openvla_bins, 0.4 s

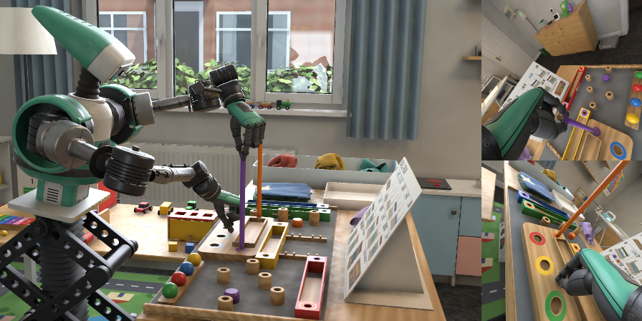R -31 197 1674, 11 96 26, 80 -24 56, 0, tips 8 46 123, 18 48 125, 7 43 74, -10 41 66, -22 39 60. L 8 -16 1482, -2 98 19, -66 -15 73, 0, tips 9 -36 124, 23 -55 126, 6 -45 69, -10 -42 62, -22 -40 56. Base. Camera 549, 1 -98 -19

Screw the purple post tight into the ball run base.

128 128 128 128 128 128 0 128 128 128 128 128 128 128 128 128 128 128 128 128 128 128 128 128 128 128 128 128 0 119 138 131 135 117 132 128 128 128 128 128 128 128 128 128 128 128 128
